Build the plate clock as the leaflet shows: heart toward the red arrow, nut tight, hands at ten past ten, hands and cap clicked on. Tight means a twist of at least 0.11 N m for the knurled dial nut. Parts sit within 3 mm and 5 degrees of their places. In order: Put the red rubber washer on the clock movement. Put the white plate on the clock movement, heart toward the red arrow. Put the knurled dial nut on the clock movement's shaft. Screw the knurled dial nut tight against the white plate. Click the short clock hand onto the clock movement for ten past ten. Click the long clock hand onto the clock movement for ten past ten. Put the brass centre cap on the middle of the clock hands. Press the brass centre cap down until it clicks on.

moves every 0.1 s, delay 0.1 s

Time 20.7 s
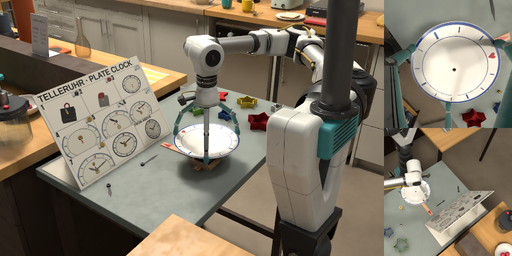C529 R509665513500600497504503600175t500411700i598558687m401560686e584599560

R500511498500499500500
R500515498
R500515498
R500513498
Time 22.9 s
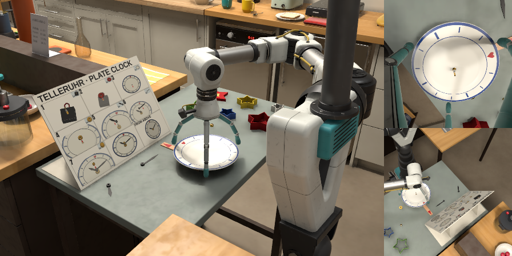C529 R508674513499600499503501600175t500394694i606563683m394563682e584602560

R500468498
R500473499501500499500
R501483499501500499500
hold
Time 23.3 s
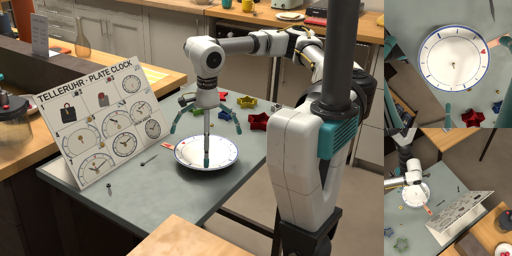C529 R509664513500600500503500600175t500375683i607562682m393562682e583598560

hold
R500498498
hold
hold
Rt500501501i499499501m501499501
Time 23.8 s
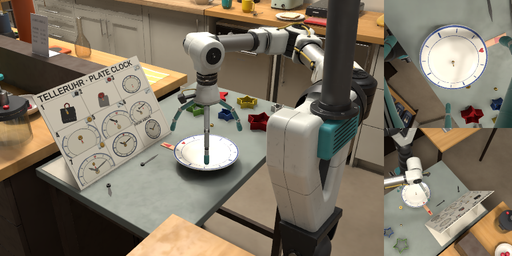C529 R509663512500600500503500600175t500375683i607562682m393562682e582598560

Rt500508506i494496506m506496506
Rt500518512i485491512m515491512
Rt500523513i480488514m520488514
Rt500519510i483490511m517490511
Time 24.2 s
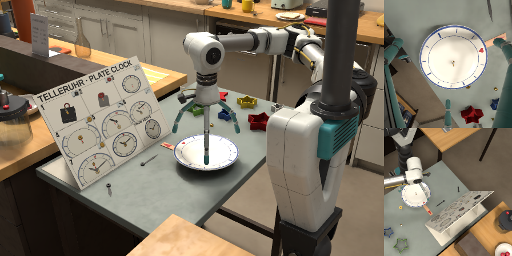C529 R509663513500600500503500600175t500394695i593554694m407554694e582598560

hold
hold
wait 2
R502499502500499500500t500505500i495497500m505497500
R504499507500497500500t500511500i490494500m510494500e513498501
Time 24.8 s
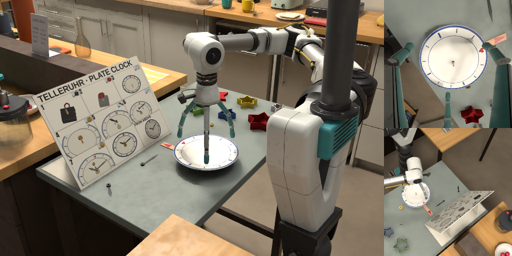C529 R509663513500600500503500600175t500404700i584548700m416548699e582598560

R508499513500494500500t500511500i490494500m510494500
R511499518500491500500t500510500i490495500m510494500
R514499524500489500500t500511500i490495500m510494500
R517499530501487500500t500510500i490495500m510494500
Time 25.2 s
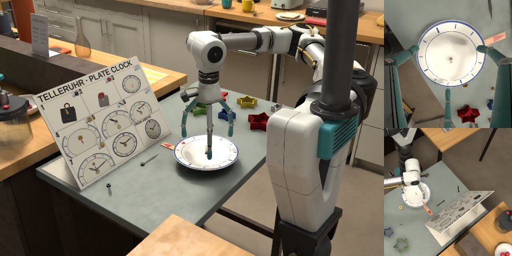C529 R511663517500600500495500600147t500419700i569540700m431540700e589598561

R519499534501485500500t500510500i491494500m510494500
R521499535500484500500t500510500i490494500m510494500
R521499536500483500500t500510500i490494500m510494500
R521499536500483500500t500510500i490494500m510494500
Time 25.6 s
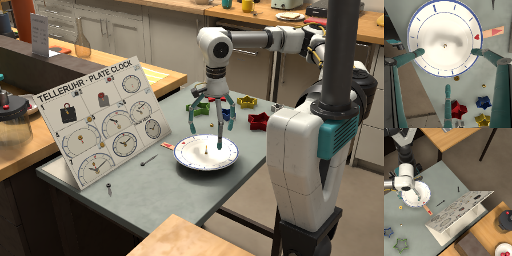C529 R517663529500600500479500598117t500434700i556532700m444532700e601599560

R521499536501483500500t500510500i490494500m510494500
R520500536501484500500t500510500i490494500m510494500
R518508532501486500500t500511500i490494500m510494500
R515517527500488500500t500511500i490494493m510494491
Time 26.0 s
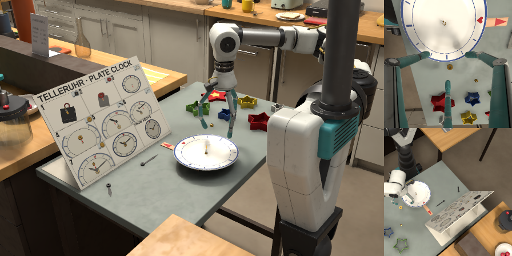C529 R524663541500600500460500592088t500447700i543525700m457524700e612600559

R510527517500492500500t500512492i490494483m511494481
R506533508t500512480i490494472m510494470e510508497
R502533502t500512470i491495476m509495478
R500530499t500511478i491495487m508496489
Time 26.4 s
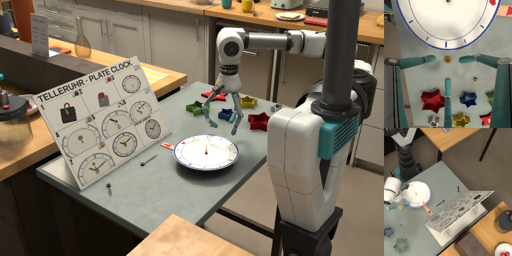C529 R528673547500600499452500588052t500465684i527515675m474515673e616603558

R500523499501500500500t500511489i497499496m502499498
R500517498t500503497i497498499m504498499
R500509498t500504500i498499500
Rt500503498i495497498m505497498
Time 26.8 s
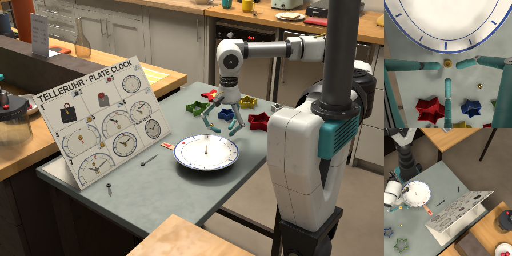C529 R528680547500600500452500588037t500476667i522513668m478513668e616604558

Rt500502500i499499500m501500500
hold
hold
R500506499
R500513499
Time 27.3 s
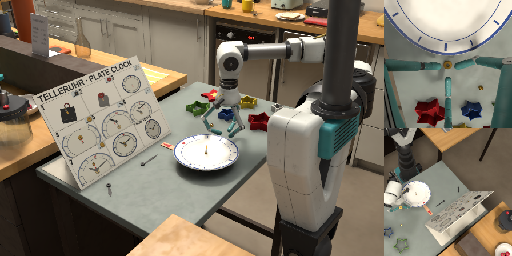C529 R528681547500600500452500588032t500477667i520511667m481511667e616605558

R500518499
R500518499
R500516499
R500512499
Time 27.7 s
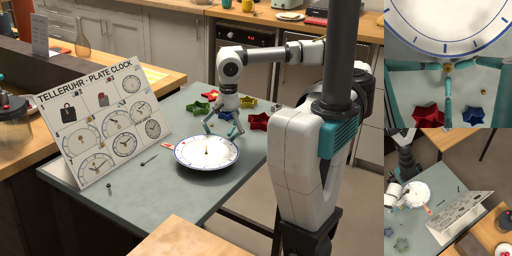C529 R527686547500600500452500588032t500477667i520511667m481511667e615607558

R500507498
hold
hold
hold
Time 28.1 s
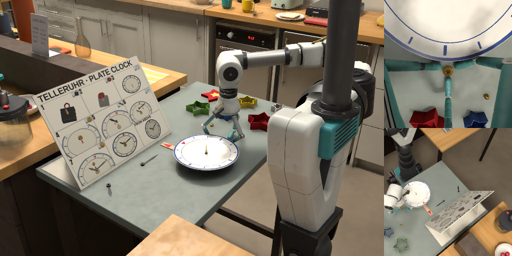C529 R528689547500600500452500588031t500478666i520511667m481511667e615608557

Rt500503501i496498500m504497500
hold
Rt500504501i496498500m504497500
Rt500503501i496498500m504498500
Rt500503501i496498500m504498500
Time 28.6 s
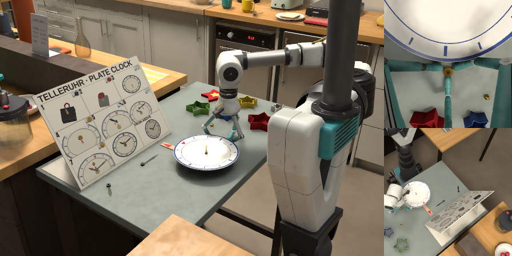C529 R528689547500600500452500588022t500482666i515509667m485508667e615608557

Rt500503501i496498500m504498500
Rt500499501i499500500m501500500
Rt500501499i496498498m504498498
Rt500504498i494496496m507496496
Rt500505498i493496496
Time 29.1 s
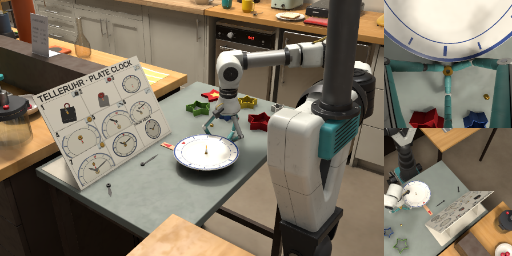C529 R528689547500600500452500588018t500484666i514508667m487507667e615608558

Rt500505498
hold
hold
R500496499
R500491499
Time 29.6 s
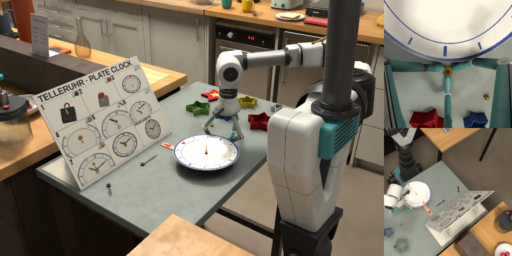C529 R528690547500600500452500588017t500484665i513507666m488507667e615608557

R500483499
R500475499
R500463499
R499454497500498500500e501485500
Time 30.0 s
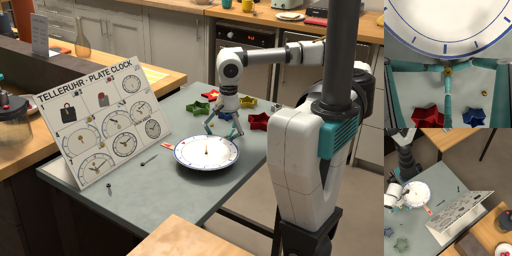C529 R528684547500600500452500588017t500485666i513507667m488507667e616606557

R493453488500488499500e494484503
R487460477500477499500
R480475467500467499500
R476487461500461500500
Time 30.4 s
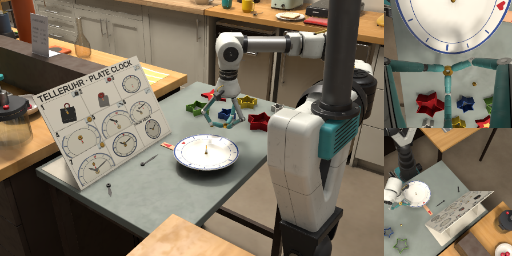C529 R525670543500600500439500580017t500485666i513507667m488507667e611601559

R475495458500457500500
R475498457500456500500
R475499458500456500500
R475500459500458500500e462499502
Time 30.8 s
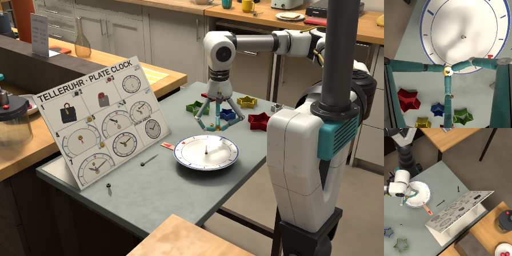C529 R517669530500600500409500542017t500485666i513507667m488507667e598601561

R478503464500463500500
R482506470500470500500
R489509481499481500500
R495510489499490500500
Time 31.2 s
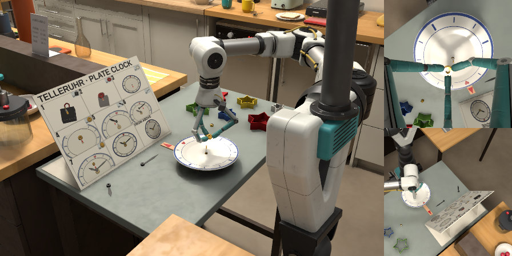C529 R510670519500600500400500503017t500485666i513507667m488507667e587602561

R498507495
hold
hold
hold
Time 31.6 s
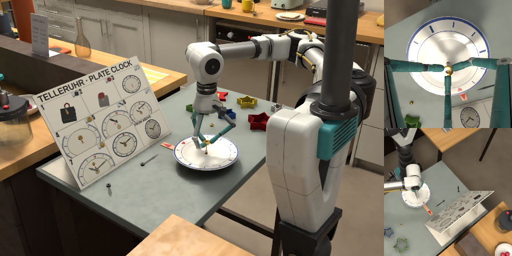C529 R509673517500600499400500497017t500485666i513507667m488507667e586603561

R501499499
hold
R500502499501498500500i493498497
R500508499501496500500
R500512498501494500500
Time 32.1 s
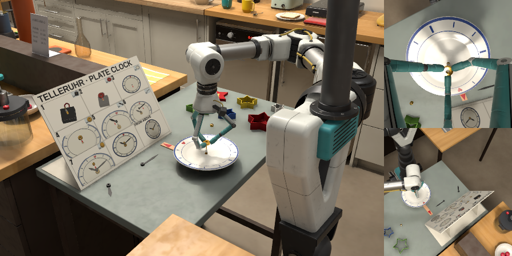C529 R509673518500600500400500496017t500485666i513508667m487507667e586603561

R500514498500493500500
R500513499500493500500
R500511499500493500500
R500510499500494500500i493497497m507497496
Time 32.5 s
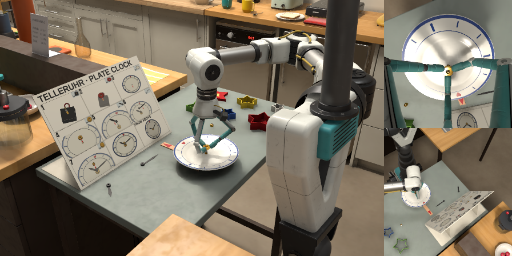C529 R509677518500600500401500489017t500485665i513508667m487507667e586605561

R500509499500495500500
R500507499500496500500
hold
hold
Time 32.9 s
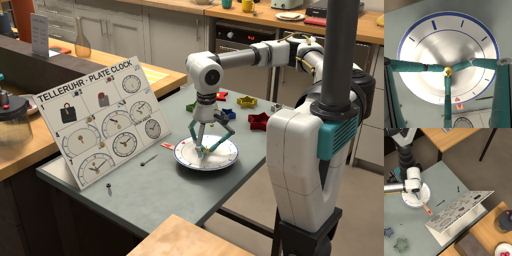C529 R509681518500600500401500483017t500485666i513508667m488507667e586607560

hold
R500500499501508500500
R500500499501520500500
R500499499500539500500
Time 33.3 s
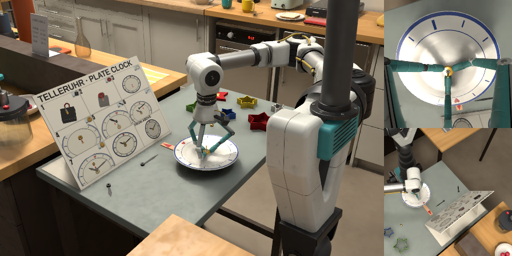C529 R509681518500600500401500487017t500485666i513508667m488507666e586607560

R500499499500557500500e503501500
R500499499500569500500
R500499499500574500500
R500499499500576501500
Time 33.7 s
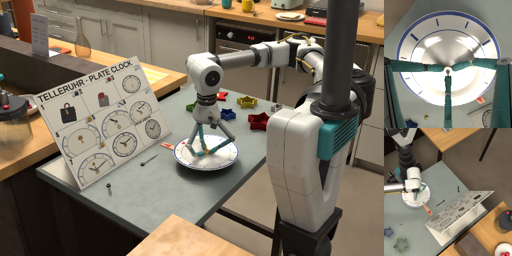C529 R509681518500600500412500547017t500485666i513507667m488507666e586607560

R500499499500577501500e504502500
R500499499500577501500
R500499499500577500500
R499499499500577500500
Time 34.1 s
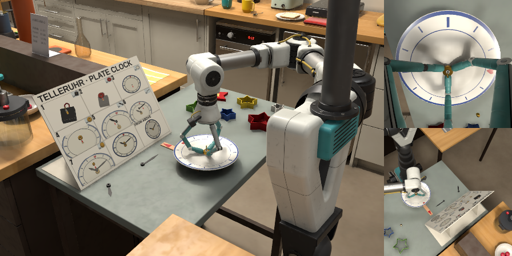C529 R509681518500600500479500598017t500485666i513507667m488507666e587608560

R499499499500577500500e502502500
R499499499500576500500
R500499499500576500500
R500499499500577500500
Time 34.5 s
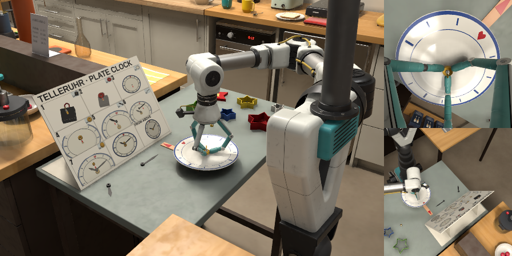C529 R509681517500600500562500579017t500485666i512507667m487507667e586609560

R499499499500577500500e502502500
R499499499500577500500
R499499499500577500500
R500499499500577500500
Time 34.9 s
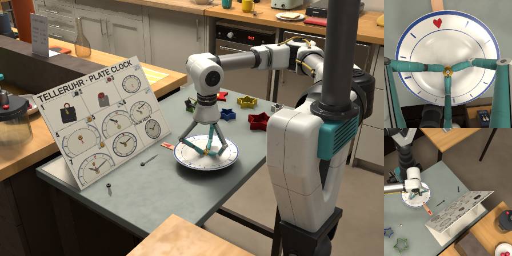C529 R509681517500600500600500503017t500485666i512508667m487508667e586610560

R500499500500577500500e503502500
R500499500500576500500
R500499500500576500500
R500499499500577500500
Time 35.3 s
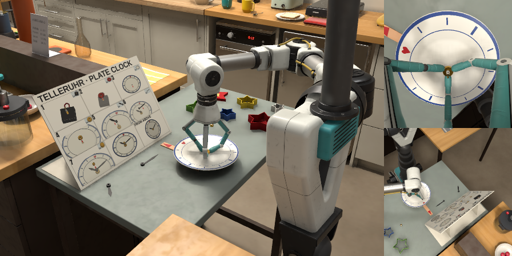C529 R509681517500600500574500433017t500485666i512508667m487508667e587610560

R500499499500577500500t500503499i494496497
R500499499500577500500i494496496m508495496e501502499
R500498499500577500500
R500498500500577500500
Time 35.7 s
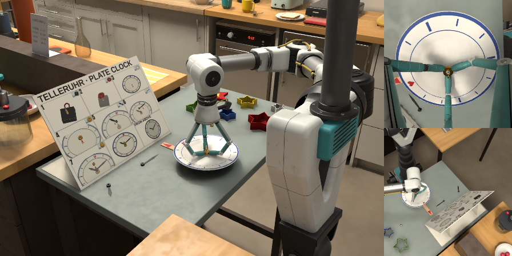C529 R509681517500600500486500401017t500485666i513508667m487508667e586612560

R500498499500573500500i492496496
R500499499500552500500
R500499499500529500500
hold
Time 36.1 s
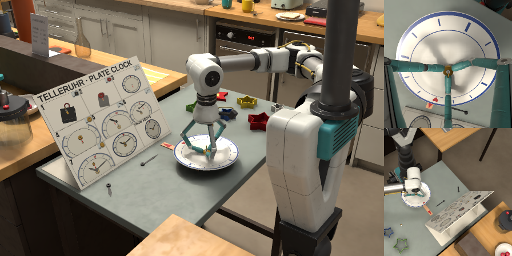C529 R509681518500600500423500436017t500485666i514508667m488507667e586613560

hold
hold
hold
R500497499500491500500t500502499i496498498m503498498
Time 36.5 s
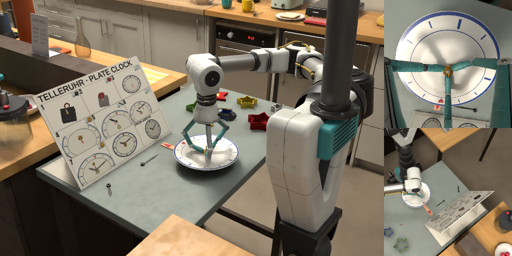C529 R509681518500600500420500441017t500485666i514508667m488507667e586613560

R500496499500480500500t500499500i499500500m501500500
R500496499500460500500i501500500m499501500e504494501
R500496499500442500500t500498500i501500500m499501500e504493501
R501497498500430500500t500498500i502500500m498501500e504494501
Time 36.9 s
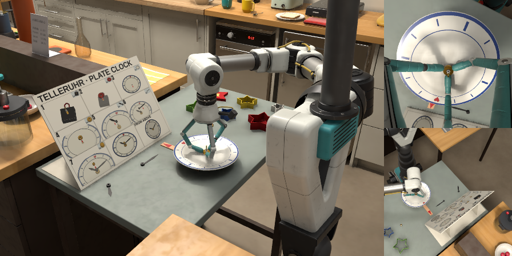C529 R509681518500600500433500426019t500484666i515509668m487508667e586613560

R501498498500424500500i502500499m498501500
R500499499500423500500
R500499499500422500500i501501500m498501500
R500499499500422500500t500499500e502496500
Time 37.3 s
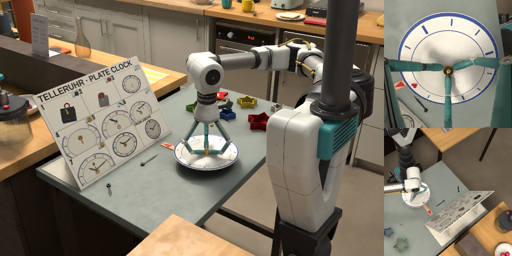C529 R509680518500600500519500402024t500482666i517509667m485509667e587611560

R500499498501422500500t500499500
R500499498501422500500t500499501
R500499498501422500500
R500499499500422500500
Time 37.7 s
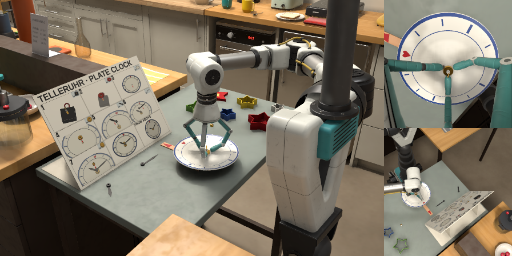C529 R509680518500600500588500453026t500481667i517510667m483510667e586610560

R500499499500422500500e503496500
R500498499500422500500
R500498499500422500500
R500499498500422500500
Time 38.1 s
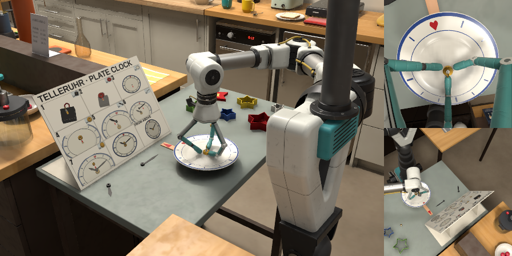C529 R509680518500600500592500539026t500480667i517510667m483510667e586609560

R500499499500422500500
R500499499500422500500e502496500
R500499499501422500500
R500499498501422500500
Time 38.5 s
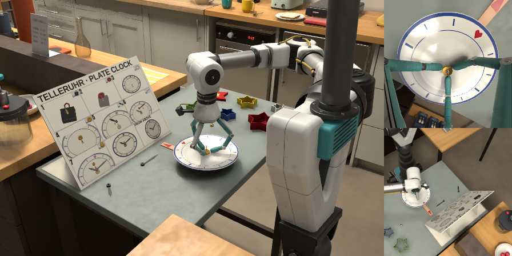C529 R509680518500600500528500596026t500480667i517510667m483510667e586608560

R500498498500422500500
R500498498500422499500
R500499499500422499500e503496501
R500499499500422500500
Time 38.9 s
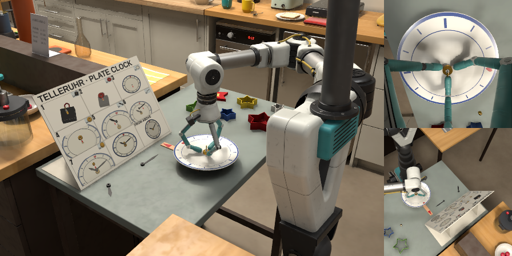C529 R509680518500600500453500588026t500480667i517510667m483510667e586608560

R500499499500423500500
R500500498500426500500
R500501498500432500500
R500501498500452500500
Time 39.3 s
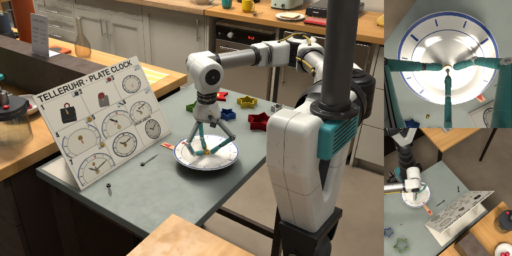C529 R509680518500600500402500520026t500480667i517510667m483510667e586607560

hold
hold
hold
hold
